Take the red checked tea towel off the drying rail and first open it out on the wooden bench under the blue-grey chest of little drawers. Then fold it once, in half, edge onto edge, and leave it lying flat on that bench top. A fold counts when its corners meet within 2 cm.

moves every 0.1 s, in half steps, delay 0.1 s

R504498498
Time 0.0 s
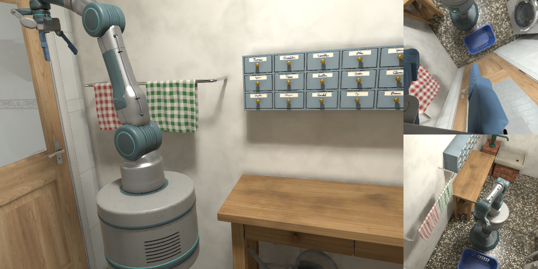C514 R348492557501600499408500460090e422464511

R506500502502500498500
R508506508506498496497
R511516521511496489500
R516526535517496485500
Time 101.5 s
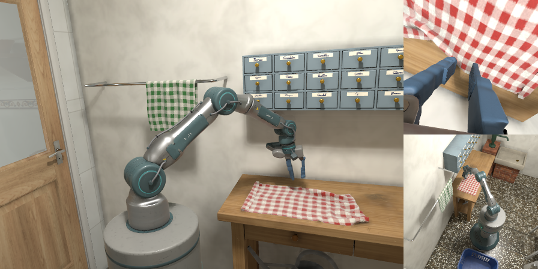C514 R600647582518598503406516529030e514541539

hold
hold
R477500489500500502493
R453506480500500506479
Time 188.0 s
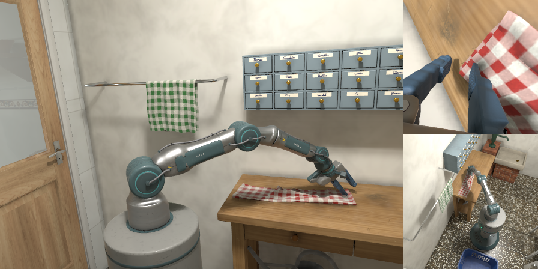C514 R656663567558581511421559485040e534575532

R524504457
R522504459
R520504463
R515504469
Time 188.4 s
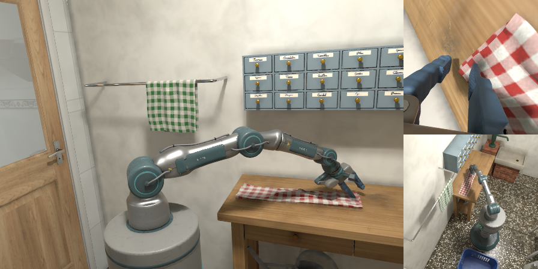C514 R662663560558581511421559485040e537580527

R509504480
hold
R498500494
R494486494
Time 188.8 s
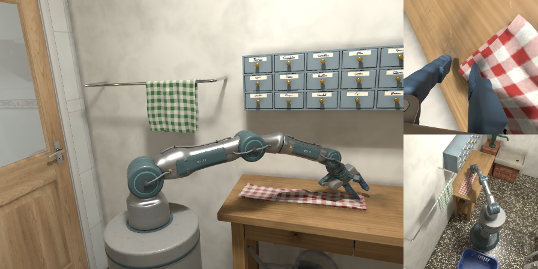C514 R664663557558581511421559485040e538584525

R488468493500502500503
R465446484502508506500
R439434475505516512508
R418434466507524518500
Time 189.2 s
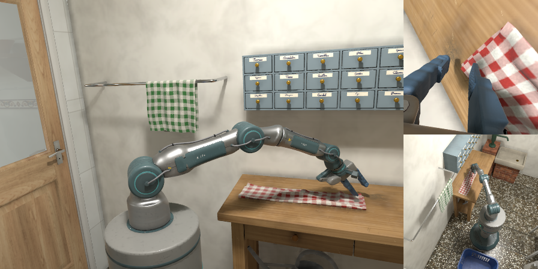C514 R659656554556582510419557489047e536574525

R412446464507526522500
R428462469507522520500
R453476480505514514500
R475490489500508508500
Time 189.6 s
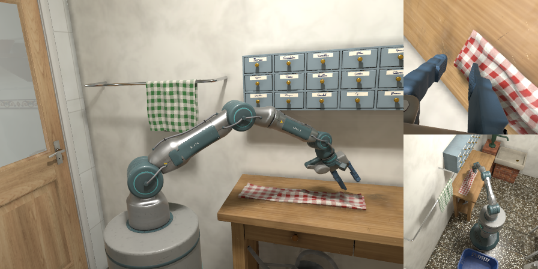C514 R644646548547588506412547505048e529553522

R490496496
hold
hold
R484496505502504502500
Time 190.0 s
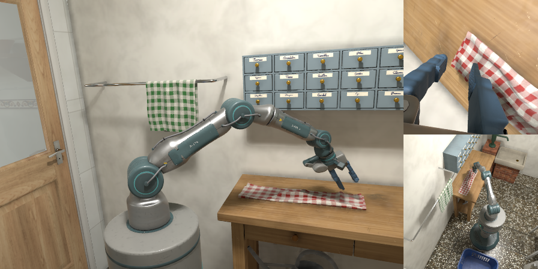C514 R642646547546589505411545507048e528550522

R469494512504510502500
R445490523506520504500
R421490532508528506500
R404490541510534506500
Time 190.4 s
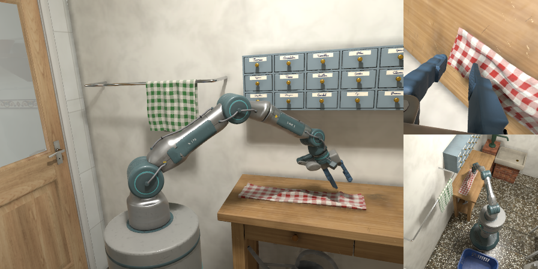C514 R634645551544590503412543518048e524546523

R394490543512538507500
R392488545512538507500
R392490545512538507500
R392490547512540507500
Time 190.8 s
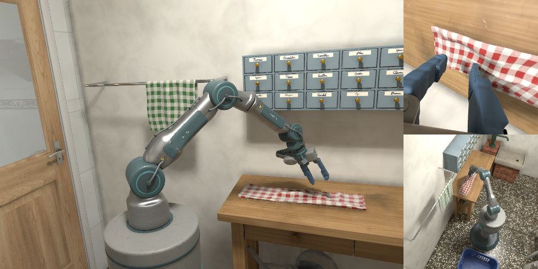C514 R612643560541591499419537545048e513533528

R394492549512540507500
R396494553512542505500
R399498557514542503500
R403500561514544499500
